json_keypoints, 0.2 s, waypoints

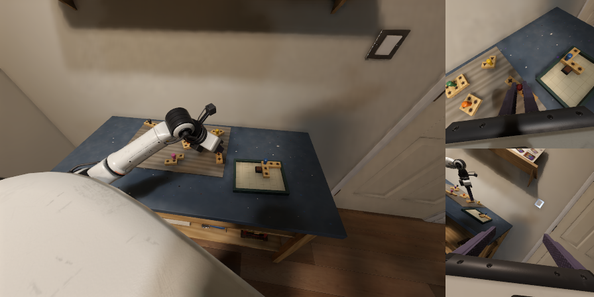R 314 -398 243, 81 58 -7, 56 -72 40, 128. L 501 297 76, 57 -5 -82, -8 -100 0, 16. Base. Head 33 46. Camera 138 44 526, 59 38 -71, 54 -84 0
{"right": {"points": [216.9, -468.0, 251.8, 272.6, -344.3, 213.6, 355.2, -451.5, 273.4]}, "left": {"points": [431.7, 302.8, 174.6, 499.1, 279.6, 76.4, 502.1, 315.1, 76.5]}, "base": [0.0, 0.0, 0.000], "head": [0.570, 0.795]}

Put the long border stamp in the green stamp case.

{"right": {"points": [216.5, -467.2, 251.9, 272.6, -343.6, 213.6, 354.9, -451.0, 273.4]}, "left": {"points": [432.2, 303.5, 195.4, 500.0, 288.2, 97.2, 501.7, 308.1, 97.2]}}
